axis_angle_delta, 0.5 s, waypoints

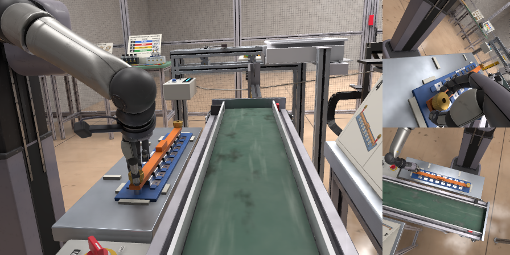R 446 -401 890, 1 0 -100, -34 94 0, 36, tips 12 15 104, 20 64 105, 5 64 106, -8 34 56. Base. Camera 656 -964 1138, -16 95 -26, 99 15 -5

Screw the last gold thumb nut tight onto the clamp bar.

position: -0.1 0.1 0.0; rotation: 0.00 0.00 1.00 66.7; gripper: 3.6; thumb: 0.0 0.0 0.0; index: 0.0 0.0 0.0; middle: 0.0 0.0 0.0; ring: 0.0 0.0 0.0
base: 0.0 0.0 0.0
